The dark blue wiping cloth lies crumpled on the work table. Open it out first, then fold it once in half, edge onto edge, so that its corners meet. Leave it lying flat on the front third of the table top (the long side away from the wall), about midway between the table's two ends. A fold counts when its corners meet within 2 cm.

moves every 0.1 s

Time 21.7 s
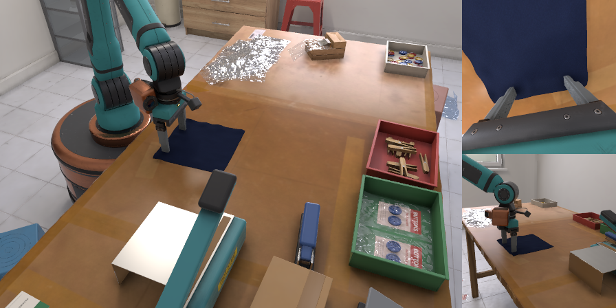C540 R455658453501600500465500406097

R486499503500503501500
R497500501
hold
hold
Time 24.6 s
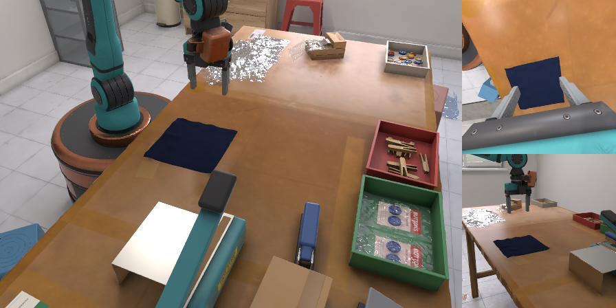C540 R483627463500600500593500464069

R524547495500500500460
R525550495499500500473
R524550495
R519545496
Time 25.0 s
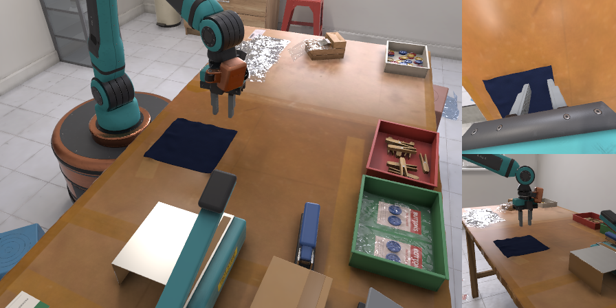C540 R491643461500600500593500464034

R512540498500501499500
R506533499
R502526500
R500515500
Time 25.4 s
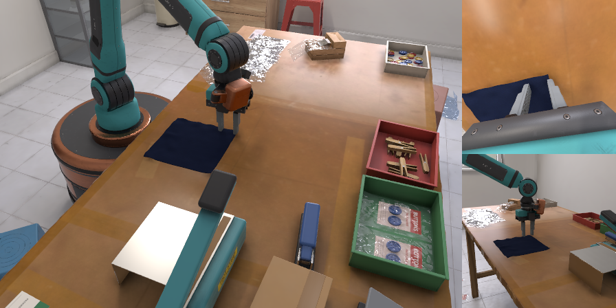C540 R495658460500600500593500463034

R499506501
hold
hold
hold
R495500502500500500490
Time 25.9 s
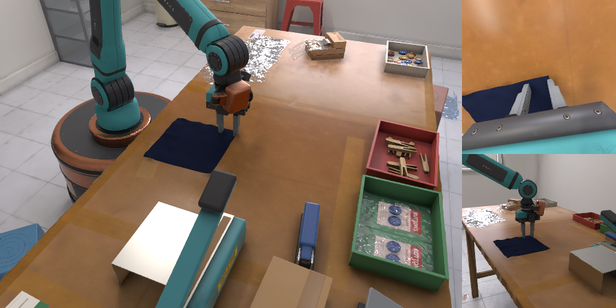C540 R495658460500600500593500463034

R489500504500500500490
R487500505500500500490
R490500504500500500490
R495500502500500500493
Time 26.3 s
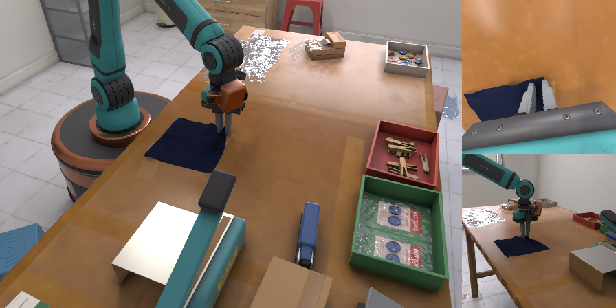C540 R492658462501600500593499463014

hold
hold
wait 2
R499499500500500500495
R498497500500500499500
